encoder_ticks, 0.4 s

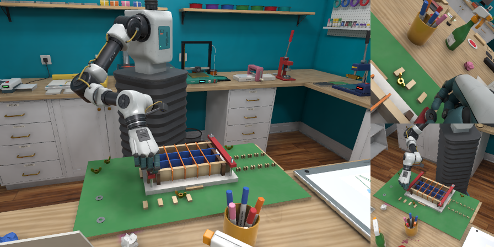R joints -3 49 97 29 -61 36, 439 -518 93, 0 0 -100, 90 -43 0, 8, tips 17 30 107, 18 62 108, 6 44 67, -10 41 60, -22 40 54. Torso joints 462. Base. Camera 888 -972 522, -53 75 -39, 81 58 2
2016,2611,3156,2375,1355,2457,8,17,30,107,18,62,108,6,44,67,-10,41,60,-22,40,54,462,0,0,2048

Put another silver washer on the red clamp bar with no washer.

2019,2604,3148,2372,1359,2451,5,17,32,106,18,59,106,6,44,67,-10,41,59,-22,40,55,462,0,0,2048
